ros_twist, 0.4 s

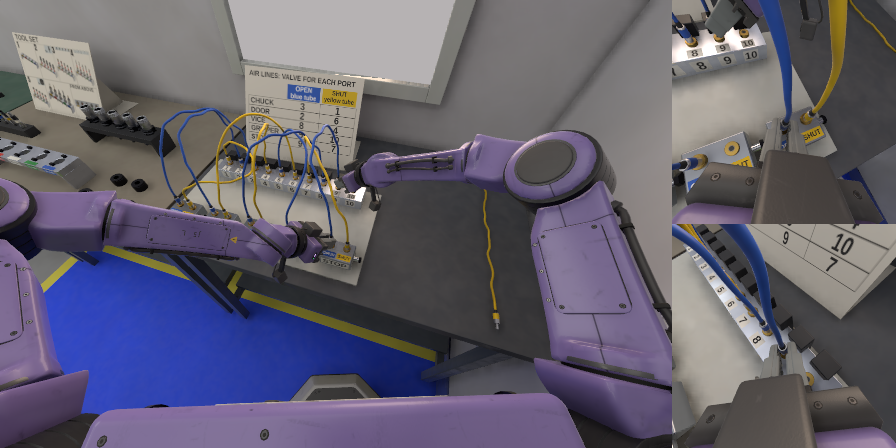R 694 -35 939, 54 46 -70, 65 -76 0, 11. L 476 8 940, 45 -55 -70, -77 -64 0, 11. Base. Camera 123 -2 1487, 60 -2 -80, -3 -100 0

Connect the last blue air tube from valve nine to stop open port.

right_twist: {linear: {x: 0.000, y: -0.001, z: -0.035}, angular: {x: 0.01, y: 0.00, z: 0.01}}
right_gripper: {position: 0.001}
left_twist: {linear: {x: -0.002, y: 0.001, z: -0.034}, angular: {x: 0.00, y: 0.00, z: 0.00}}
left_gripper: {position: 0.000}
cmd_vel: {linear: {x: 0.000, y: 0.000}, angular: {z: 0.000}}
